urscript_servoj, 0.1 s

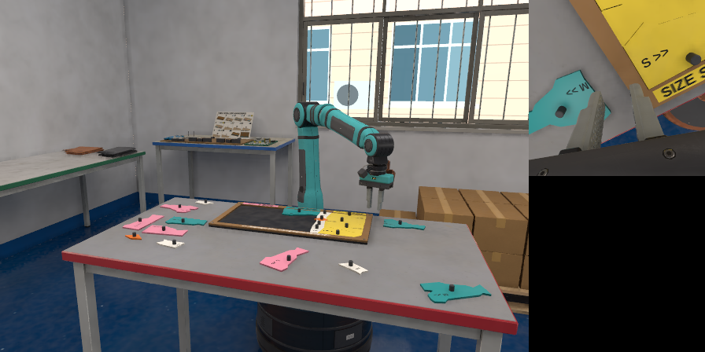R joints -40 -13 116 0 77 -121, 415 291 67, 0 -1 -100, -33 -94 1, 28. Base. Camera 1852 340 477, -93 -31 -21, -31 95 0
servoj([-0.6907, -0.2214, 2.0183, -0.0073, 1.3491, -2.1142])
rq_move(191)
set_base([0.000, 0.000, 0.0000])

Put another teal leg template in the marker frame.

servoj([-0.7955, -0.1376, 1.9586, -0.0041, 1.3224, -1.9995])
set_base([0.000, 0.000, 0.0001])
